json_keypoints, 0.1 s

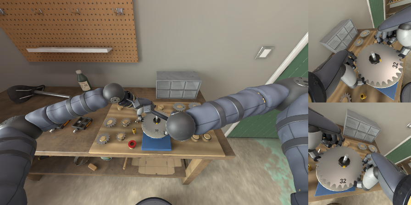R 422 -55 138, 12 18 -98, 91 -41 4, 16, tips 17 25 106, 17 69 108, 6 43 74, -10 40 66, -21 39 60. L 482 45 139, -10 -18 -98, -77 64 -3, 16, tips 17 -25 106, 17 -69 107, 6 -43 74, -10 -40 66, -22 -39 60. Base. Camera 135 3 541, 75 3 -66, 3 -100 0
{"right": {"points": [407.2, -75.6, 255.7, 405.3, -47.2, 137.8, 437.9, -62.0, 139.1], "thumb": [16.9, 25.2, 106.0], "index": [17.0, 68.6, 108.0], "middle": [5.9, 43.4, 74.3], "ring": [-10.0, 40.1, 66.0], "little": [-21.4, 39.0, 59.5]}, "left": {"points": [494.6, 65.9, 256.4, 468.4, 55.9, 138.3, 495.9, 33.2, 139.6], "thumb": [16.9, -25.4, 106.1], "index": [17.1, -68.7, 107.4], "middle": [6.2, -43.4, 74.2], "ring": [-10.4, -40.3, 65.9], "little": [-21.6, -39.1, 60.0]}, "base": [0.0, 0.0, 0.000]}

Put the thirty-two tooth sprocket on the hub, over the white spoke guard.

{"right": {"points": [406.7, -75.6, 249.5, 404.9, -47.2, 131.6, 437.3, -62.0, 132.9], "thumb": [17.3, 25.7, 106.1], "index": [17.0, 68.2, 108.0], "middle": [5.9, 43.4, 74.5], "ring": [-10.1, 39.5, 66.0], "little": [-20.3, 39.0, 59.6]}, "left": {"points": [494.3, 65.9, 250.2, 468.0, 55.9, 132.2, 495.7, 33.1, 133.4], "thumb": [17.0, -25.7, 105.9], "index": [17.0, -68.0, 107.5], "middle": [6.2, -43.5, 74.3], "ring": [-10.5, -40.4, 65.9], "little": [-21.2, -38.6, 59.6]}, "base": [0.1, 0.0, 0.000]}
